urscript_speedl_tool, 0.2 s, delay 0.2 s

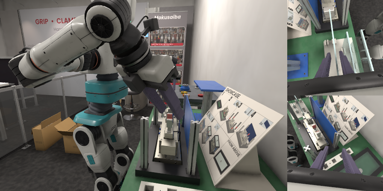R 70 139 380, 48 77 42, 65 0 -76, 48. L 188 261 1042, -10 87 -49, -98 0 19, 30. Base. Camera 1223, 0 25 97, 100 0 0

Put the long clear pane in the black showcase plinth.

speedl(in_tool([0.000, 0.000, 0.000, 0.00, 0.00, 0.00]), a=5) # right
rq_move(160) # right
speedl(in_tool([0.000, 0.000, 0.000, 0.00, 0.00, 0.00]), a=5) # left
rq_move(255) # left
set_base([0.000, 0.000, 0.00])
